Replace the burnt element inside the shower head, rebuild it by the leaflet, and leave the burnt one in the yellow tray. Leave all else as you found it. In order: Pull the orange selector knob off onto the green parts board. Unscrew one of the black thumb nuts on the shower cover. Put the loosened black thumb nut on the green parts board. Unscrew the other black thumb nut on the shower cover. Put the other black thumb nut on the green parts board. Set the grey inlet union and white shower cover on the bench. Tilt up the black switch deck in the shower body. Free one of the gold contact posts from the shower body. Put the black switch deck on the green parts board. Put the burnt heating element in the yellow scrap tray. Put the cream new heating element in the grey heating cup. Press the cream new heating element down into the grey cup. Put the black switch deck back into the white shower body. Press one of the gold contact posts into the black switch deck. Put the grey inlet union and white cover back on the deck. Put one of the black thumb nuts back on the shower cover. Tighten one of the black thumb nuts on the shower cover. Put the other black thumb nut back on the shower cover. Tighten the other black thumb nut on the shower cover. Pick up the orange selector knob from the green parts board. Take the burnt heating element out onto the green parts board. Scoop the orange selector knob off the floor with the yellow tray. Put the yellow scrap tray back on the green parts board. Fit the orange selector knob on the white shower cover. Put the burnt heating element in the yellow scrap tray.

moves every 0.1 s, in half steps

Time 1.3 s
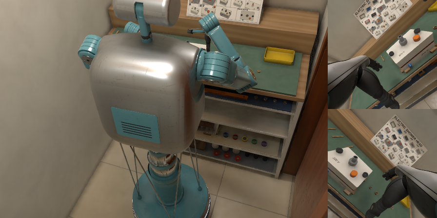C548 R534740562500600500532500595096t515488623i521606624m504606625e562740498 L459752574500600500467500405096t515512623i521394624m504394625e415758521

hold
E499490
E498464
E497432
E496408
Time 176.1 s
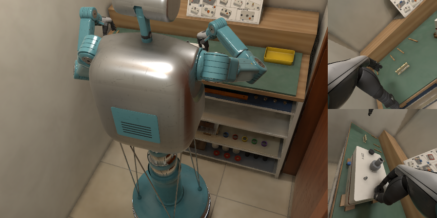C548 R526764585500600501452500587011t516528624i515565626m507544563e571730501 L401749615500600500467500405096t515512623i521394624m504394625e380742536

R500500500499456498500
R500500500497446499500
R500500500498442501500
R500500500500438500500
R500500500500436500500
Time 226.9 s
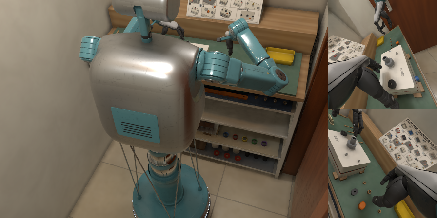C548 R557753566500600500498500600024t515519624i516575626m506544574e586727479 L486755600500600500401500490093t515512623i519394624m504414623e418736554

Li495500500m502552456
Lm503530459
Lm502510476
hold
Lm500501494
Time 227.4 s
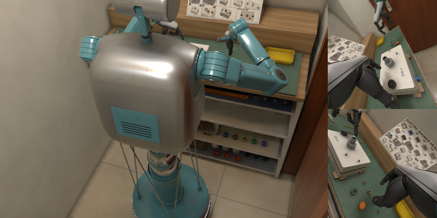C548 R557753566500600500498500600024t515519624i516575626m506544574e586727479 L487755600500600500401500490072t515512623i515395624m506457578e418736554

Lm500500496
hold
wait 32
L500506500t500498501i500508502
L500512500t500493502i500513502
L500518500t500488501i500516501
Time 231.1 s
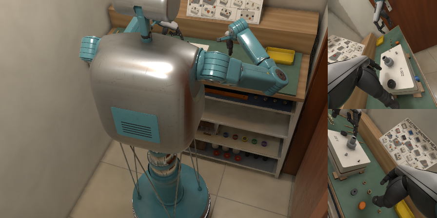C548 R557753566500600500498500600024t515519624i516575626m506544574e586727479 L487756600500600500401500490066t515510624i515401625m506457574e418736554

L500522500t500488501i500512500
L501524502t500490500i500510500
L502524504i500512500
L501524502t500496498i500512500
L498524501t500492499i500505500
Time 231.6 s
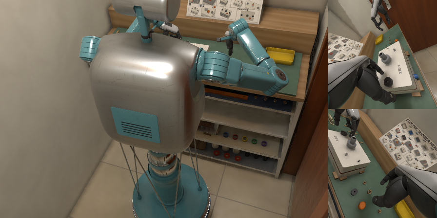C548 R557753566500600500498500600024t515519624i516575626m506544574e586727479 L487762600500600500401500490042t515496625i515421626m506457574e417738552

L498518501t500489500i500504500
L500514500t500488500
Lt500497500i500505499
Lt501483498i502520496m500500498
Lt500498500i500501500m499500500
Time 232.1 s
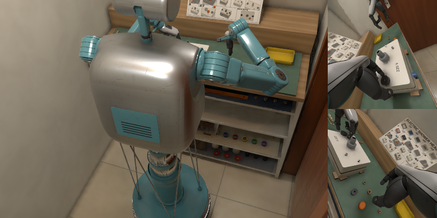C548 R557753566500600500498500600024t515519624i516575626m506544574e586727479 L487765600500600500401500490025t515484624i516430625m506457574e417739551

Lt500498500i500499501m499500500
Lt500503500i499491501m500500501
Lt500497500i499498500
hold
Lt500495500i499500500
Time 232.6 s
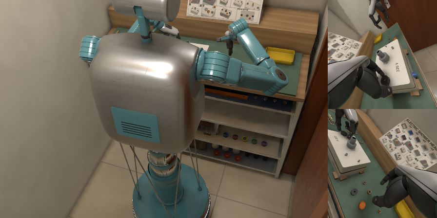C548 R557753566500600500498500600024t515519624i516575626m506544574e586727479 L487765600500600500401500490021t515478624i515427625m506457574e417739551

Lt500496500i500499500
Lt499496500i500499500
hold
Lt500497500
Lt500497500
Lt500497500
Lt500501500
Lt500498499i500504499m500500499
Lt501494498i501508499m500500497
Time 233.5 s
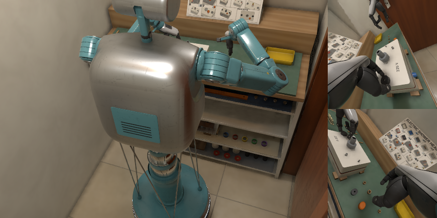C548 R557753566500600500498500600024t515519624i516575626m506544574e586727479 L487765600500600500401500490016t515472624i515427625m506457574e417739551

Lt501491498i501510499
Li501508499m500500497
Lt501491498m500500497
Lt501491498i501507498m500500497
Lm500500497
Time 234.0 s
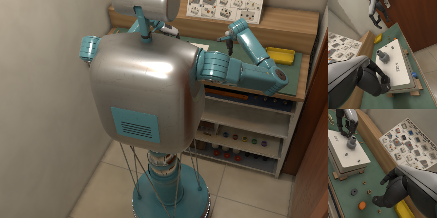C548 R557753566500600500498500600024t515519624i516575626m506544574e586727479 L487765600500600500401500490011t515470624i516432625m506457569e417739551

Lm500500497
Lm500500497
Lm500500497
Lm500500497
hold
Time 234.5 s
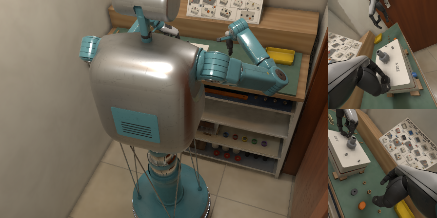C548 R557753566500600500498500600024t515519624i516575626m506544574e586727479 L487765600500600500401500490011t515470624i516432624m506456564e417739551

hold
Lm500499499
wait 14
L499500498500492500500
L499500498500480500500
L500500500500472500500
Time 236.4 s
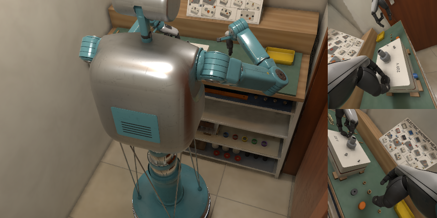C548 R557753566500600500498500600024t515519624i516575626m506544574e586727479 L486765600500600500402500481011t514470624i516432624m506456563e417740550

L502500499500468500500
L502500499500468500500
L500500500500468500500i500506499m500499500
L500500500500468500500t503491498i501507499
L500500500500468500500
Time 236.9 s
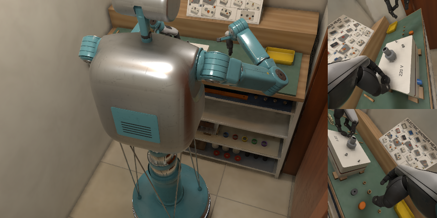C548 R557753566500600500498500600024t515519624i516575626m506544574e586727479 L486765600500600500411500454012t514470624i516432625m506455563e416744546

L500500500500468500500t502494499i500504499
L502500499500466500500t502495499i500503499
L502500499500466500500t502497500i500501500m500501501
L500500500500468500500t502496499i500502500m500501502
L500500500500468500500t502494499i500503500
